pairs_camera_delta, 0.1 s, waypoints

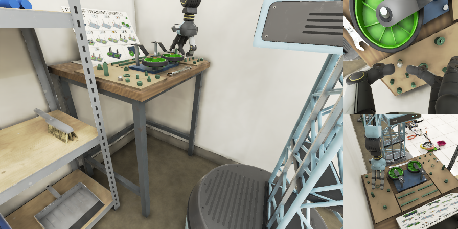R 80 -352 973, -6 85 52, -48 -48 73, 26, tips 0 -26 158, 30 123 158, 0 24 160, -30 124 158. Base. Camera 1012, 3 -87 -49

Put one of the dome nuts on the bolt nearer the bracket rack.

position x=+2 y=+8 z=+6 grip=-1 thumb thumb_x=+0 thumb_y=+0 thumb_z=+0 index index_x=+0 index_y=+1 index_z=-2 middle middle_x=+0 middle_y=-1 middle_z=+0 ring ring_x=+0 ring_y=+0 ring_z=-1 | base forward=+0 left=+0 turn_left=-0.1
